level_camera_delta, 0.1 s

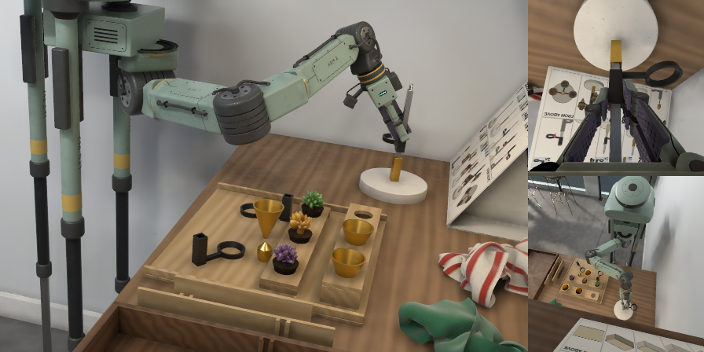R 363 472 1453, 56 83 2, -3 0 100, 18. Base. Camera 619, 3 39 92, 100 -9 0

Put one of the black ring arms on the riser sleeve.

R500511501500500500491 B500500500
